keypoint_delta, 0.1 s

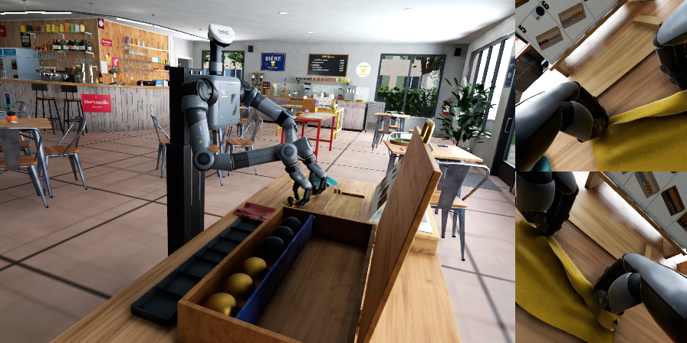R 201 474 1320, -19 98 8, 90 21 -38, 0, tips 18 46 120, 25 59 125, 6 57 124, -13 52 121. L 293 469 1445, -11 99 4, -90 -11 42, 0, tips 16 -50 119, 24 -54 124, 6 -54 123, -13 -50 121. Base. Camera 495, 1 26 97, 100 -6 0

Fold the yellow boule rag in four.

R503498499500500500500500500t504525486i498478490m500489494r500500500 L502499499500500501500500500t505479488i498518491m500509496r500500500 B500500500
